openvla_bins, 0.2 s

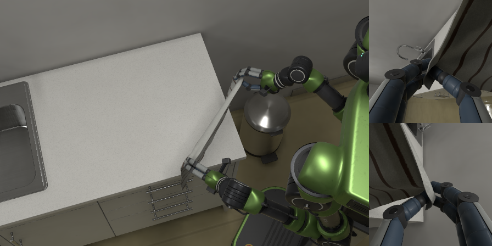R 198 -164 1920, -92 -16 36, -13 -75 -65, 0, tips 0 -3 146, 12 6 147, -12 4 147. L 17 138 1779, -76 -44 48, 39 27 88, 0, tips 0 6 146, 12 -4 148, -12 -2 147. Camera 1951, -1 -43 -90

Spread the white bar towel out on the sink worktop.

128 128 128 128 128 128 0 128 128 128 128 128 128 128 128 128 128 128 128 128 128 128 0 128 128 128 128 128 128 128 128 128
